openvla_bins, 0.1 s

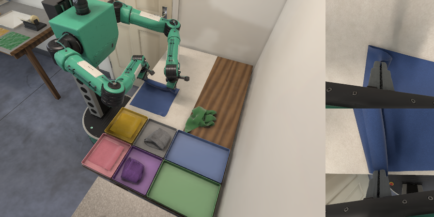R -121 -216 1363, 13 35 93, -40 88 -28, 2. L 80 -144 1306, 14 35 93, -40 88 -27, 2. Base. Camera 1013, 0 -61 -79

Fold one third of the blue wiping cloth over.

126 132 128 133 129 127 8 127 132 128 132 129 127 8 128 128 128
